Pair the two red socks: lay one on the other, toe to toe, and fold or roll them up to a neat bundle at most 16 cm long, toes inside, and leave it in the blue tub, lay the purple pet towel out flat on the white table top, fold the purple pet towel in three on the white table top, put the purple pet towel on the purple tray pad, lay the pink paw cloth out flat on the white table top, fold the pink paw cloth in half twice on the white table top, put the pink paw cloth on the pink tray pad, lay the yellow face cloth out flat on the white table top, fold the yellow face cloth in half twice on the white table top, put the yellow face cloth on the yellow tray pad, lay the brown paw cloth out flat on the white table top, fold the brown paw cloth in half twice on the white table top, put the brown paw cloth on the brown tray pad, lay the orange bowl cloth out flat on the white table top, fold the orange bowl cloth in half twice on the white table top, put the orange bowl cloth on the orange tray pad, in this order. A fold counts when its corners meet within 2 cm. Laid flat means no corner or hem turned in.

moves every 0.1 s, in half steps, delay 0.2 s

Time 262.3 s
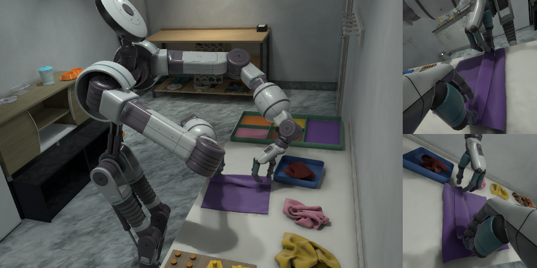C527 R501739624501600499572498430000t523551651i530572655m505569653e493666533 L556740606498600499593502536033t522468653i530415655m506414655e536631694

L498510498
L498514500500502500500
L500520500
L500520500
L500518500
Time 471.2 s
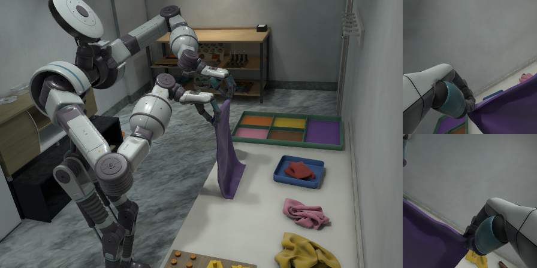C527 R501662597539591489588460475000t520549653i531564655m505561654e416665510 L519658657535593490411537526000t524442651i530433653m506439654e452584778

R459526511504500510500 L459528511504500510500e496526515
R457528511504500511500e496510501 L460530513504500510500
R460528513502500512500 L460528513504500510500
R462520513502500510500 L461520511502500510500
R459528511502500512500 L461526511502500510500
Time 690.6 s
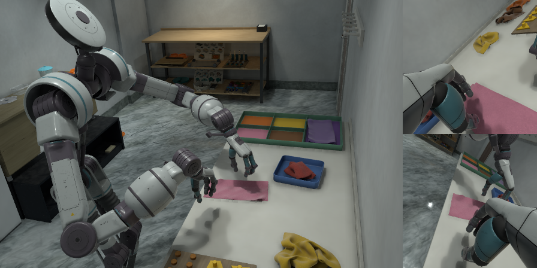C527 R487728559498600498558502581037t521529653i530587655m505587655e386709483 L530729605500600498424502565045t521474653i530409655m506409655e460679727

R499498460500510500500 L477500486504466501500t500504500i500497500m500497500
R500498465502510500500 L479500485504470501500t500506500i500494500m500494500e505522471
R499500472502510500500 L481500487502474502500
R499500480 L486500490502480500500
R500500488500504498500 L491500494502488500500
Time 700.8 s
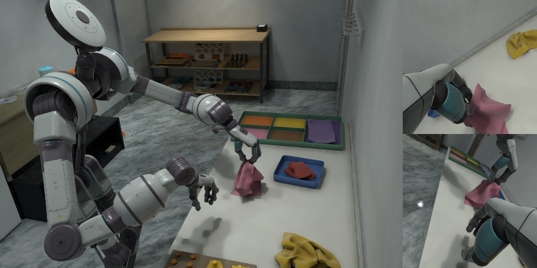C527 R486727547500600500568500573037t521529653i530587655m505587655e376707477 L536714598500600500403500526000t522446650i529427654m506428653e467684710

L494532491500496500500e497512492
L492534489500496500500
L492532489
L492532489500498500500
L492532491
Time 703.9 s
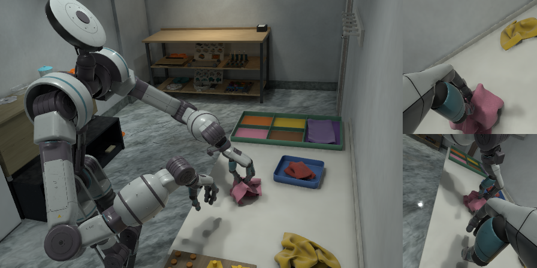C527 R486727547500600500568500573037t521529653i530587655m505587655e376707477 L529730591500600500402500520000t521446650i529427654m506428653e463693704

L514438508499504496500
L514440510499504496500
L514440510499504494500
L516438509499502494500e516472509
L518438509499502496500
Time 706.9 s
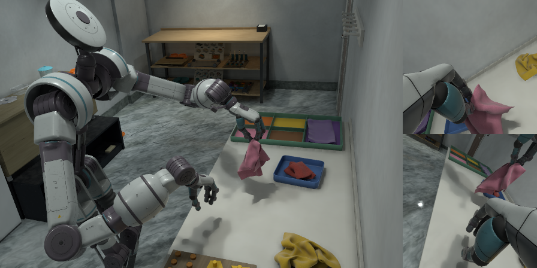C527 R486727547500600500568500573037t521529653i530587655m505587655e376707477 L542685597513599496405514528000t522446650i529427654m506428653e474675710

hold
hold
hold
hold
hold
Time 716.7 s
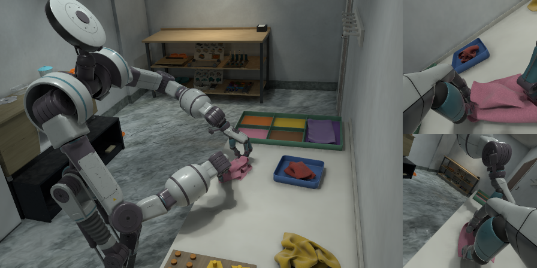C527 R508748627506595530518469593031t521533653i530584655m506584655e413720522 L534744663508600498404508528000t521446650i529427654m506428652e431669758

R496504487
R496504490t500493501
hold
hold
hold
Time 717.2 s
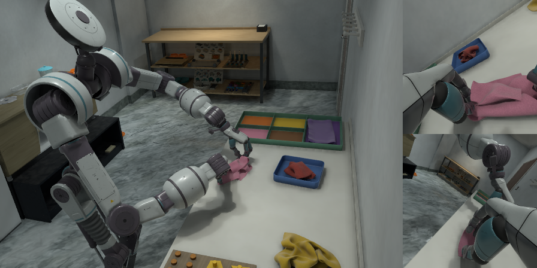C527 R507748623506595530518469593031t521533653i530584655m506584655e411720519 L534744663508600498404508528000t522446650i529427654m506428652e431669758

Rt501492501
R500504498496502501500
R500504500492504501500
R500506502489506504500
R500506502485506505500
R500508500482508503500
R500508500480508503500t500497501m500499500
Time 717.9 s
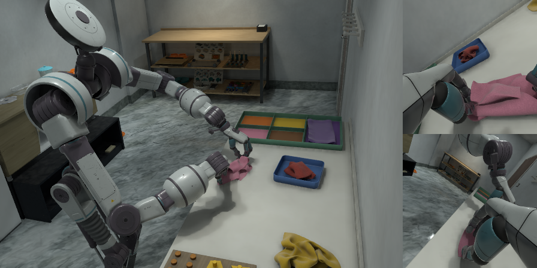C527 R507748623505597524521475595032t521532653i530584655m506584655e413719520 L534744663508600498404508528000t522446650i529427654m506428652e431669758

R500508500481508505500
R502508502481508505500
R502508502481508505500
R500508502483508505500
R500506500487506504500t501495501
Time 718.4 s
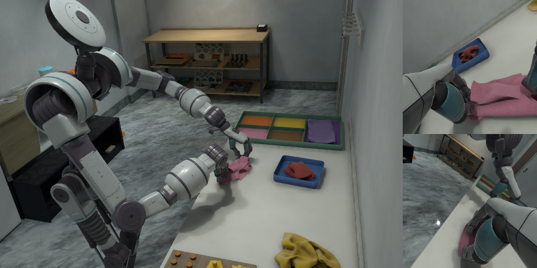C527 R507749623502600508528492596030t521534653i530584655m506583655e419717522 L534744663508600498404508528000t522446650i529427654m506428652e431669758

R500506498490506504500
Rt501495501
R501504496496502501500t501495501i500499500
Rt500499500
hold
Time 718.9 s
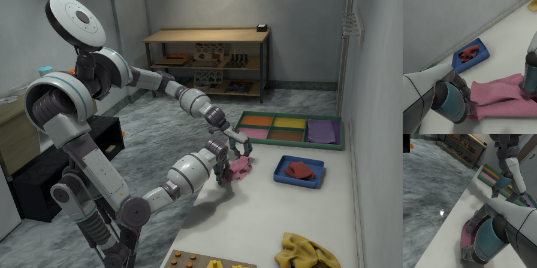C527 R507750624499600499532501595033t522530654i530584655m506583655e421716524 L534744663508600498404508528000t522446650i529427654m506428652e431669758

Rt500503499
Rt500504499
Rt500508498i500497499m500498499
Rt499501500i500499500m500499500
Rt500502500i500498500
Rt500508498i500494498m500497499
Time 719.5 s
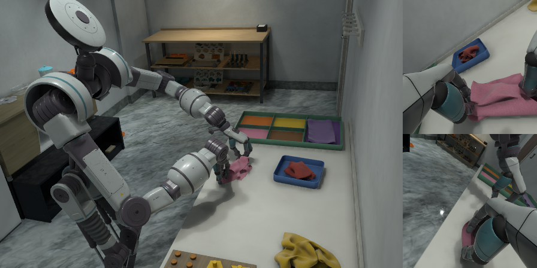C527 R507750624500600499532501595028t522535653i530583654m506583654e421716524 L534744663508600498404508528000t522446650i529427654m506428652e431669758

Rt500499500i500499500m500499500
Rt500498500
Rt500505499i500496499m500498499
R500504498t502518495i500489497m500495498
Rt502525492i500484495m501492497
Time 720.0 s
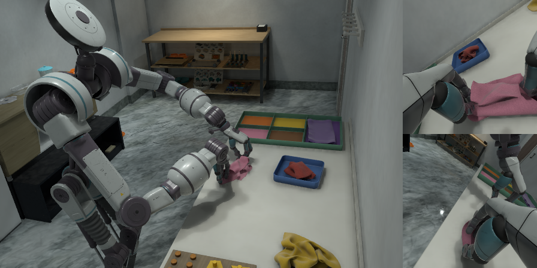C527 R507750623499600498532502595025t522536652i530581654m506581654e421716524 L534744663508600498404508528000t522446650i529427654m506428652e431669758

Rt499493502i500504501m500502501
Rt499487505i500508503m500504502
Rt499491504i500505502m500502502
Rt501507498i500495499m500497500
Rt502519494i500488497m500493498
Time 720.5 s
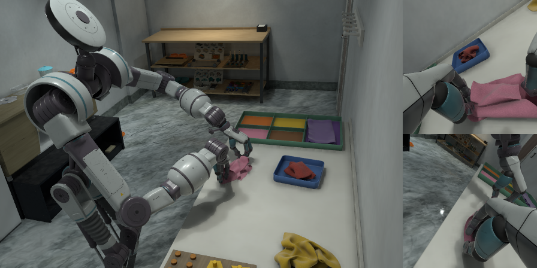C527 R507750623499600498533502595018t522540653i530578654m506579654e421716524 L534744663508600498404508528000t521446650i529427654m506428652e431669758

Rt502518494i500488497m500493498
Rt502517494i500488496m500493498
Rt501511496
Rt498486505i500505502m500503502
Rt499487505m500505503
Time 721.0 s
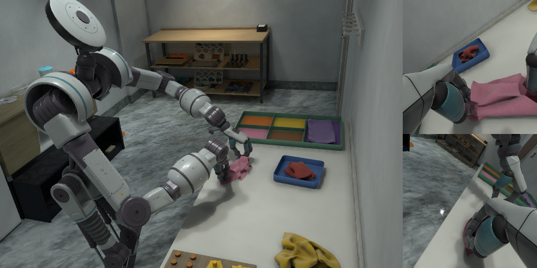C527 R507750623499600498533502595000t523557648i530570652m506569651e421716524 L534744663508600498404508528000t522446650i529427654m506428652e431669758

Rt500496502i499500500m500502501
Rt500496502i500502501m500500501
Rt499499501i500498501m500497501
Ri500499501
Rt500502501i500497501m500496501
Rt500503500i500496500m500495500
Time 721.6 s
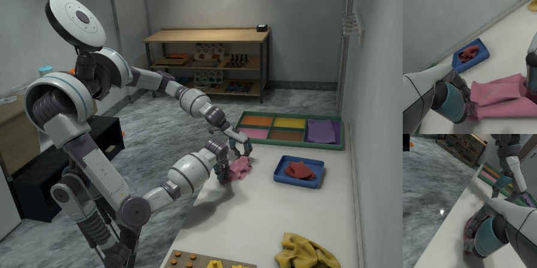C527 R507750623499600498533502595005t522547653i530573654m506572654e421716524 L534744663508600498404508528000t521446650i529427654m506428652e431669758

Rt500504500i500495500m500494500
Rt500505500i500494500m500494500
Ri500494499m500494499
Rt500504500i500493499m500495499
Rt500505498m500497498
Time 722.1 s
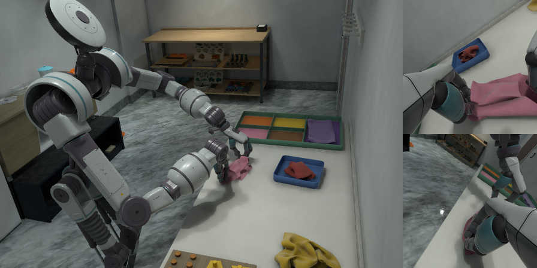C527 R507750623500600498533502595000t521551653i530568655m506565655e421716524 L534744663508600498404508528000t522446650i529427654m506428652e431669758

Rt502516494i499488495m500494497
Rt503527488i499481491m501491495
Rt504532486i499477490m501490495
Ri499478490
hold
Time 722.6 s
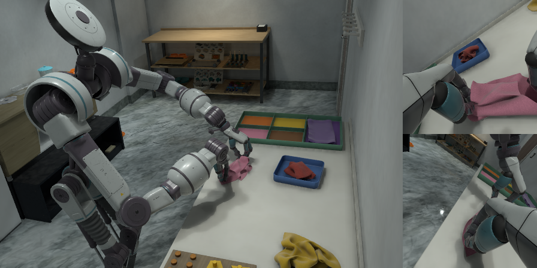C527 R507750623499600498533502595000t521554652i530565655m506561653e421716524 L534745663508600498404508528000t522446650i529427654m506428652e431669758

hold
hold
R498498500 L499504494
R498492500t504528487 L498506488t503481492i500519493m501506498
R500488500t503520491i498485493m501496497 L498504488t502488496i501514495m501504499
R500488500502500500500t502507497i499492497m500500499 L498502490t501502501i501505499m500500501
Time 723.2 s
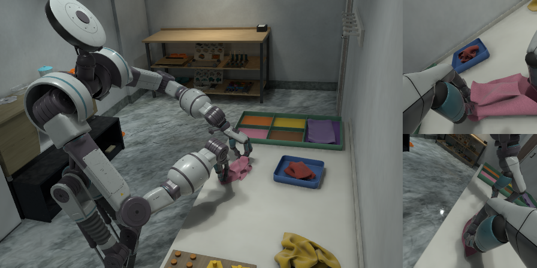C527 R507749623499600498533502595000t521555653i531565655m506560653e421716524 L534745662508600498404508528000t521446650i529427654m506428652e431670757

R500494502t501494500i500502499m500507501 L499502492t500515503i501495500m500494501
Rt501496501i500499500m500504501 L499502494t499512503i500498500m500498501
R502498502502500500500t500494501i500503500m500507501 L500500498500502500500t499515502i500493501m500495501
Rt501497501i500501500m500503501 L500494500500504500500t500505501i500498501m500499501
R500502500t501494500i500505499m500506500 L503476508500512500500t500505500i500495500m500495500
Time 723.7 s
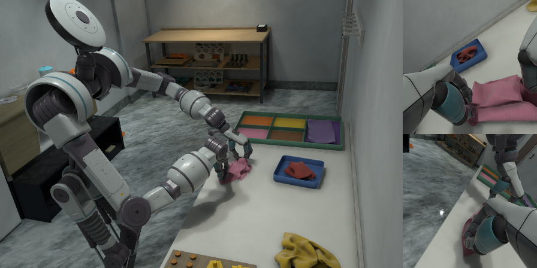C527 R507748624499600499533501595000t521550653i530567655m506566654e421716524 L534745660508600498404508528013t521458653i530425654m506425654e432671756

Rt500499500i500501500m500501500 L506456513500520500500t501500500i500499500m500499500
R500502500t500496500i500504500m500503500 L511446514500526500500t500503500i500496500m500496500
R500504500t500494500i500506500m500505500 L510448510500528500500t500501500i500499500m500499500e509446519
Rt500491500i500509500m500509500 L511460504498530500500t500504500i500496500m500495500
R500504500t500489500i500511500m500511500 L514470500498532502500t500501500i500499500m500499500
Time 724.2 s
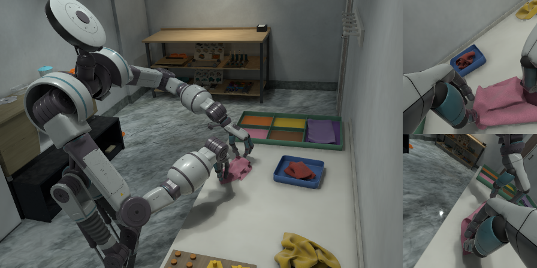C527 R507748624500600500533500595005t521545653i530571655m506571654e421716524 L535736662508600497410509542023t522464653i530420655m506420655e433661760

R500504500t500490500i500510500m500511500 L516476497498534502500t500504500i500496500m500496500
R500506500t500493500m500507500 L517476495500536500500t500501500i500499500m500499500
L521480492500536500500t500505500i500496500m500496500
R500504500 L523484490498534502500t500501500i500499500m500499500
R500504500 L524486488498534502500t500503500i500497500m500497500
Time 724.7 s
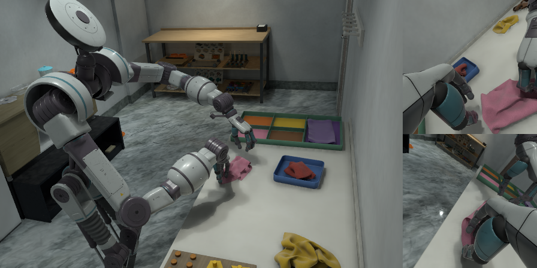C527 R507749624500600500533500595033t521532653i530585655m506585654e421716524 L539729661507600495427509568030t521467653i530417655m506417655e438655760

R500506500 L526486485498534500500t500501500i500499500m500499500
R500506500 L527490479500532500500t500502500i500498500
R500504500 L525492479500530500500t500501500
R500506500 L521498482500524500500
L516500487500516500500
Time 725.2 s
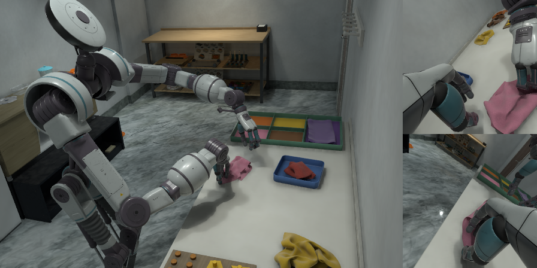C527 R507750624500600500533500595034t521531653i530585654m506585654e421717524 L545725658505600493448509585035t521470653i530414655m506414655e444658755

L509500492500508500500
L504500497500504500500
Ri500501501
hold
Rt500501500i500500501m500499500
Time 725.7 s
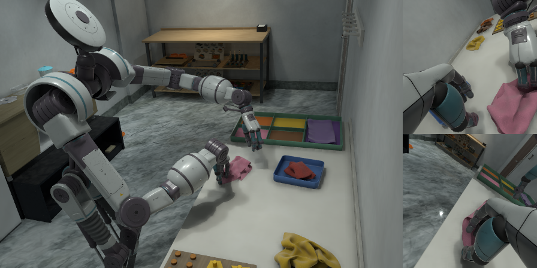C527 R507750624500600500533500595034t521531653i530584654m506585654e420717524 L548725655504600492460509591036t521470653i530413655m506414655e449661750

R500506498
R499506496t500502500i500498500
R499508494t500504499i500496499
R499508494500498500500t501511498i500491498m500497499
R499506494t502520495i500486496m500494498
R499506494500500500500t503526492i500483495m500491497
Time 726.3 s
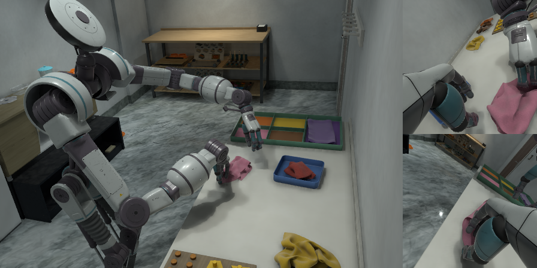C527 R507750623500600501532499595027t521535653i530581654m506584654e420717524 L548725655504600492460509591036t521470653i530413655m506414655e449660750

R497504496t502522492i499485495m500491497
hold
R500500500502500498500t501508498i500493498m500496500
Rt501505499
Ri500493499m500498501
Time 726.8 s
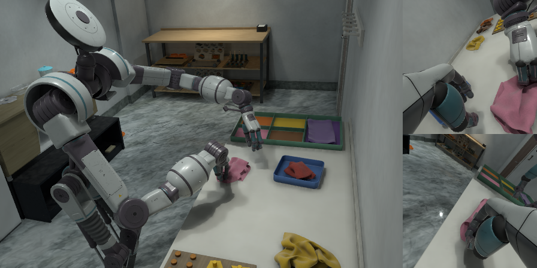C527 R507751623500600502532498595000t522557647i529568651m506573651e419717523 L548725655504600492460509591036t521470653i530413655m506414655e449660750

R500500500t501502500i500495499
Rt500501500
Rt500500501i500496500m500499501
Rt501506498i499493498m500498500
Rt501507498i499492498m500497500
Rt502515494i499488495m501495498
hold
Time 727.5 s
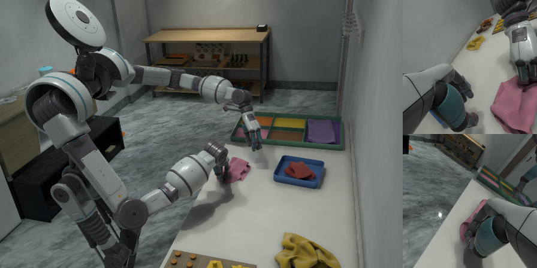C527 R507750623501600502532498595000t522555649i530566653m506570652e419717523 L548725655504600492460509591036t521470653i530413655m506414655e449660750

Rt503517493i500486494m500495498
Rt503517493i500485494
Rm500495499
Rt503517492i499484493
Rt504518492i500483493m501496499 L500500500
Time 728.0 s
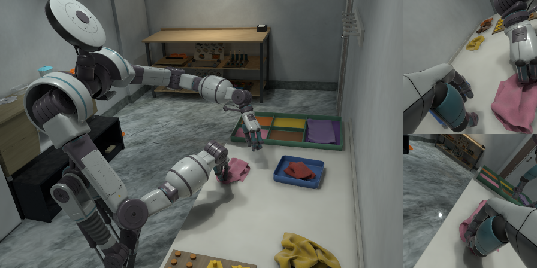C527 R507750623501600502532498595000t521558649i530566653m506566651e419717523 L548725655504600492460509591036t521470653i530413655m506414655e449660750

Rt504518492i500483493
hold
Ri498483493m500497499
Rt503518492
hold
Ri498483492m500497498
R500500498t504519491m500497498
R500494498t504518492
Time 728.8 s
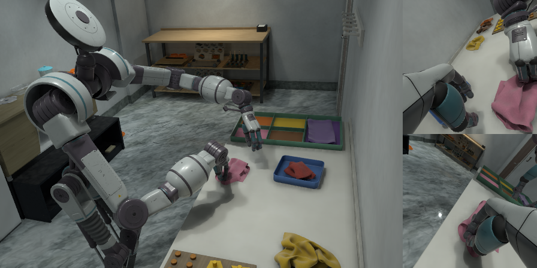C527 R507750623501600502532498595000t521559649i531565654m506563651e419717523 L548725655504600492460509591036t521470653i530413655m506414655e449660750

R500486500i497483492m500497499
R500478502
R498476500i498482492e509492492
R495478497
R491482494500502502500t506518492
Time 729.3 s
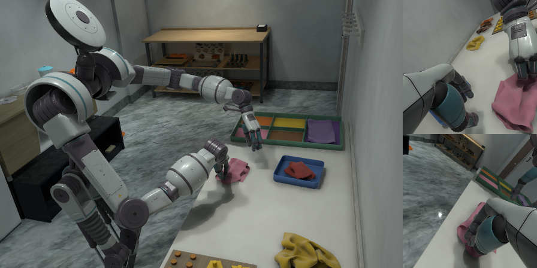C527 R507746622501600502532498595000t518560649i528566654m506563651e420716522 L548725655504600492460509591036t521470653i530413655m506414655e449660750

R486484492
R480486487498502500500
R475488482496502501500m500496499
R470490481i499481492
R468492481498502502500
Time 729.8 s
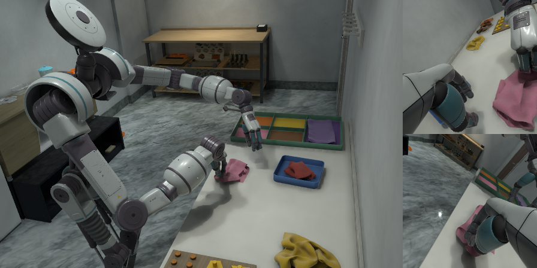C527 R503742620500600501534499594000t519560649i529565654m506563651e418716518 L548725655504600492460509591036t521470653i530413655m506414655e449660750

R470496481t506519491m501496498
R477498486500502500500i504479491
R486500490
R493500495
hold
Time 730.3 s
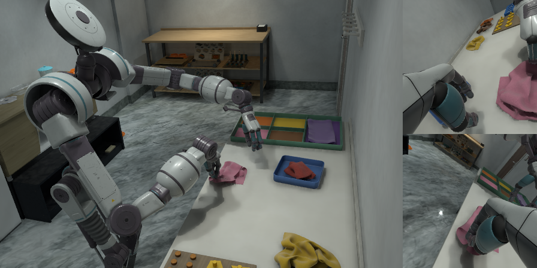C527 R496741615500600500535500594000t517560649i525566654m506563652e413717514 L548725655504600492460509591036t521470653i530413655m506414655e449661750

hold
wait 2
R498498498 L497502492500506500500
R494496499 L493504485500512500500i500501500
R487494498 L490508477502520502500e518504485
R483492497 L487508472502524502500
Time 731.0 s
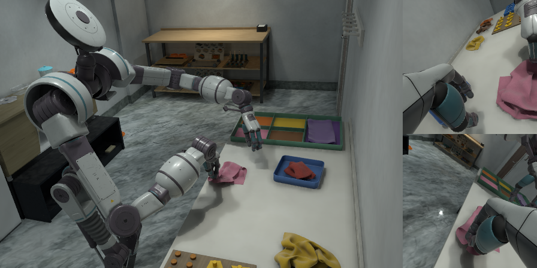C527 R495740615500600500535500594000t517560649i526566654m506563652e413717513 L548725654503600492463509592036t521470653i530413655m506414655e450661749

R481492493 L484510466502530500500
R481490493 L482510465502532500500
R479490496 L481510463502532500500
R479490496 L481510463502532502500
R479490496 L481512463502532502500
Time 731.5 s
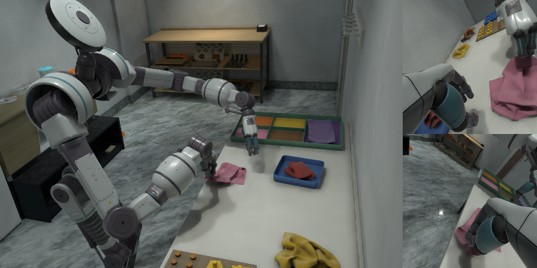C527 R491738614500600500535500594000t517560649i526566654m506563652e410718511 L544728646502600493486507599036t521470653i530414655m506414655e455664743

R481492493 L482510465502532502500
R481492493 L482512465504532501500
R479490496e494496487 L482510465504532499500t500499500i500501500
R479490498 L482510467502530500500m500501500
R483492497 L482508469502528502500
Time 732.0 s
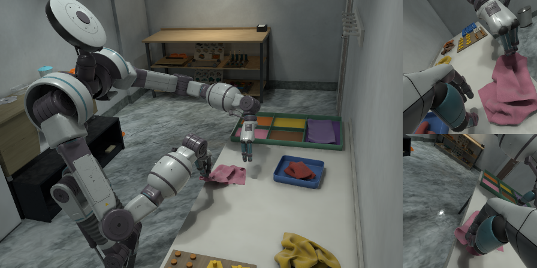C527 R485736613500600500535500594000t517560649i526566654m506563652e407718508 L539731637500600495516505599036t521470653i530414655m506414655e462668734

R487494496 L485508474502522502500
R489494496 L491506481502516502500e517498479
L496504490
L499500496500504500500
hold
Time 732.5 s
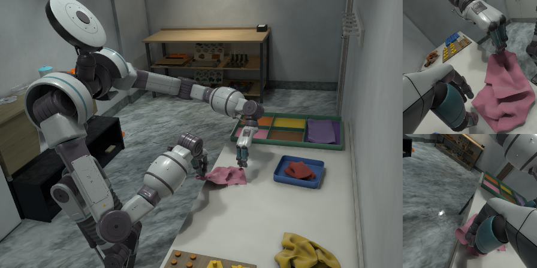C527 R482734612500600500535500594000t517560649i526566654m506563652e406717507 L535732630499600497535504594034t521469653i530415655m506415655e466669728

hold
hold
hold
hold
L497504494500494500500
L494508487500488500500
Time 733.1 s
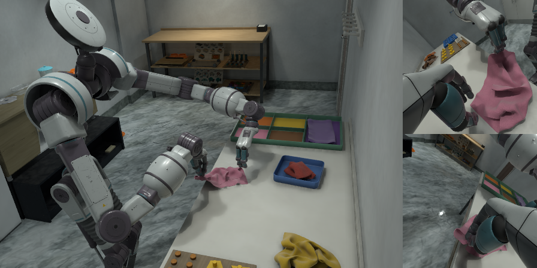C527 R482734612500600500535500594000t517560649i526566654m506563652e406717507 L535732630499600497536504593034t521469653i530415655m506415655e467669727

L488514480502482500500t500499500
L490518477502478500500i500501500m500501500
L488524476502474500500t500497500i500502500
L488528478502472500500t500499500i500501500m500501500
L489528482502470498500t500497500i500502500m500501500
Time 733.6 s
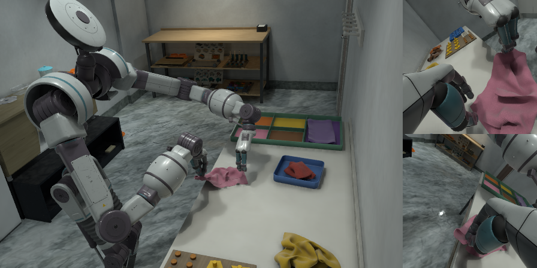C527 R482734612500600500535500594000t517560649i526566654m506563652e406717507 L533736625499600498520502598032t521468653i530416655m506416654e464671729

L490530488502470498500t500499500i500501500m500501500
L490532492500472500500
L493532495500474500500t500501500e486504515
L496532499502482498500
L498530502500490498500
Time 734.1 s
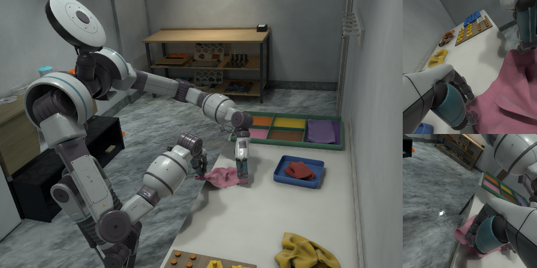C527 R481734612500600500535500594000t517560649i526566654m506563652e406717507 L530744622499600500494500600029t522466653i530418655m506417654e460674731

L498526502
L501520504500500500500
L500512502
hold
hold
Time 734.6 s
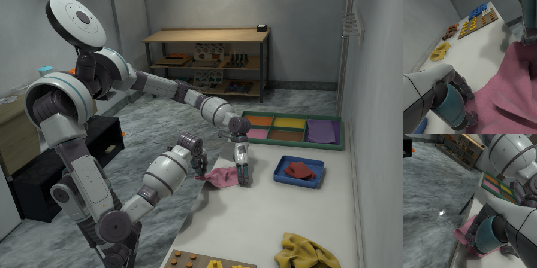C527 R482734612500600500535500594000t517560649i526566654m506563652e406718507 L530750622500600500490500599029t522467653i530418655m506417654e459675732

L500506502
Lt499502500i500497500m500499500
L501506504m499498500
L499506506498500500500t499503500i500497500
L499506508t499506500i500494500m499496500
L499506508498500498500i500496500m500497500
L499506508t500510501i500493500m500494500
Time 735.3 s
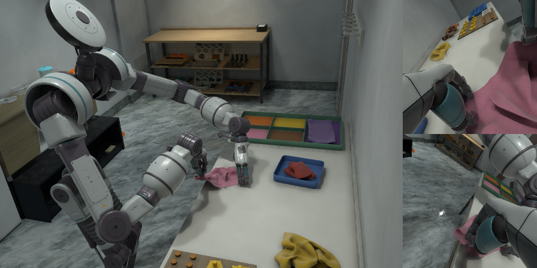C527 R481734612500600500535500594000t517560649i526566654m506563652e406718507 L530750623500600499490501599031t521467653i530415654m505415654e458675732

L500504510m501496500
L500506510t500513501i500492500m501495500
L500506510i500499500m500499500
L500506510t501512500i500498500m500497500
L500506510i500501500
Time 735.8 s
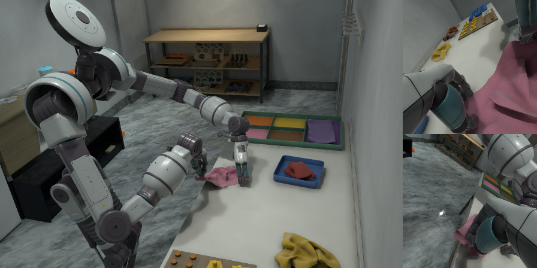C527 R481734612500600500535500594000t517560649i526566654m506563652e406718507 L530750624501600499490502599047t521475653i530406654m506408654e457675734

L500506510t501512500i500496500m500495500
L499506508t501511500i500495500m500494500
L499506506t501510500
L499504504500500502500t501506500
L500502500511500502500t501503500
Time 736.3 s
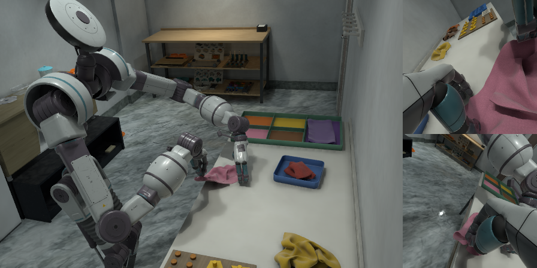C527 R481734612500600500535500594000t517560649i526566654m506563652e406718507 L530750626501600499490501599064t521487653i530403654m506402654e457675735

L501496496521502502500t501500501
L501494492529502503500t500496500
L502494489531500505500i500502500m500501500
L502496487529500503500t499493500i500505500m500505500
L502498487525500502500t499493500i500506500m500506500
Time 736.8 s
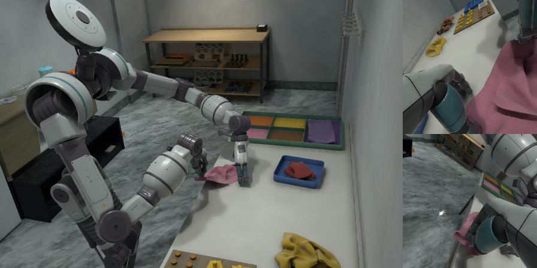C527 R481734612500600500535500594000t517560649i526566654m506563652e406718507 L530749626498599514491486599067t522489653i530401654m506401654e464672729

L502502487518500501500t500491500i500504500
L502504487512500500500t500490500i500505500m500505500
L502504489t500489500i500506500m500505500
L501506492t500490500i500508501m500506500
L501508496490500500500t500492500i500503501
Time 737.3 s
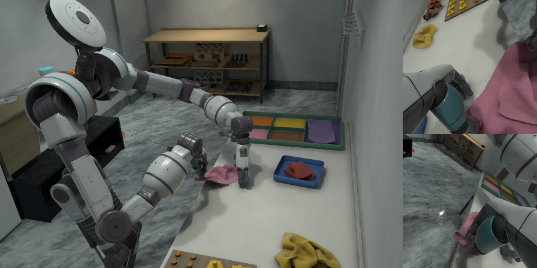C527 R481734612500600500535500594000t517560649i526566654m506563652e406718507 L530748623497595530491470595048t521477653i530409654m506408654e469672722

L500508502477500498500t500497500i500503500m500505500e477506528
L499508508471500497500t500497500i500501500m500504500
L498508511469500497500t500495499i500503500m500502500
L500510510469500497500t501484496i500511498m500504499
L502508510475500496500t502476493i500516496m500508498
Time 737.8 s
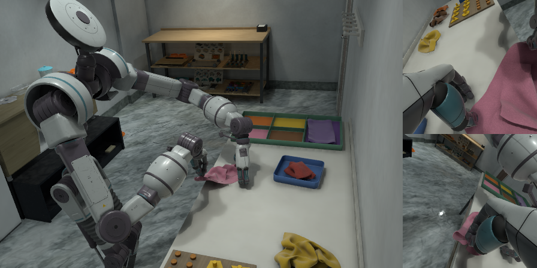C527 R482734612500600500535500594000t517560649i526566654m506563652e406718507 L530749622498599515490485598031t522468653i530417654m506416654e464674728

L503506506485498497500t502483495i500511497m500507498
L502502502t499512503i500491502m500498501
L500500500498500500500
hold
Lt499508502i500494502
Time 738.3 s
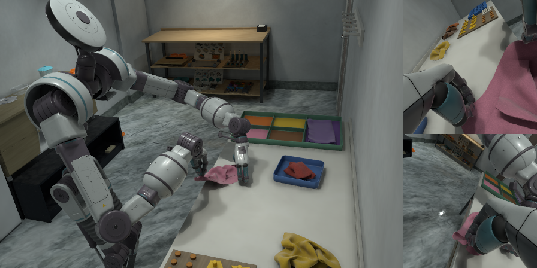C527 R482734612500600500535500594000t517560649i526566654m506563652e406718507 L531750622500600501489500599004t523450649i530429652m506422653e459676732

Lt500505501i500496501
L500504500t500504501
hold
hold
R500502502504500499500 L500496500500498500500
